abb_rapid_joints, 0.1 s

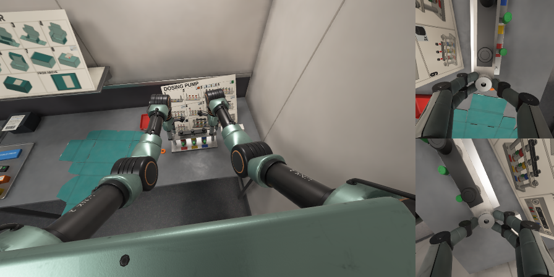R joints 41 -14 46 -11 -88 32, 611 -102 118, 0 -1 -100, 93 -38 0, 22, tips 0 -19 145, 12 22 147, -12 18 147. L joints 40 -12 48 -9 -89 8, 611 122 117, 0 0 -100, -100 0 0, 21, tips 0 19 145, 12 -19 147, -12 -19 147. Torso joints 908. Base. Head -7 57. Camera 125 -10 806, 54 -7 -84, -13 -99 0
T_ROB_R: MoveAbsJ [41.5,-14.2,45.7,-11.1,-87.9,31.9], vmax, fine, tool0;
T_ROB_R: g_MoveTo 22.0;
T_ROB_R: Set_thumb [0.0,-19.1,144.9];
T_ROB_R: Set_index [11.5,21.8,146.7];
T_ROB_R: Set_middle [-11.5,18.2,146.6];
T_ROB_L: MoveAbsJ [40.4,-12.0,47.9,-9.2,-88.9,8.0], vmax, fine, tool0;
T_ROB_L: g_MoveTo 21.1;
T_ROB_L: Set_thumb [0.0,19.1,145.4];
T_ROB_L: Set_index [11.5,-18.7,147.0];
T_ROB_L: Set_middle [-11.5,-19.4,146.8];
Set_torso [908.5];
Set_base [0.0,0.0,0.0];
Set_head [-7.2,57.1];

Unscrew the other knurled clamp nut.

T_ROB_R: MoveAbsJ [41.0,-14.0,46.6,-10.5,-88.2,3.2], vmax, fine, tool0;
T_ROB_R: g_MoveTo 6.1;
T_ROB_R: Set_thumb [0.0,-8.1,140.9];
T_ROB_R: Set_index [11.5,11.5,143.9];
T_ROB_R: Set_middle [-11.5,10.2,143.6];
T_ROB_L: MoveAbsJ [40.0,-12.1,48.7,-9.4,-88.9,36.5], vmax, fine, tool0;
T_ROB_L: g_MoveTo 6.5;
T_ROB_L: Set_thumb [0.0,10.2,142.7];
T_ROB_L: Set_index [11.5,-10.7,144.0];
T_ROB_L: Set_middle [-11.5,-11.4,143.8];
Set_base [0.0,-0.1,0.0];
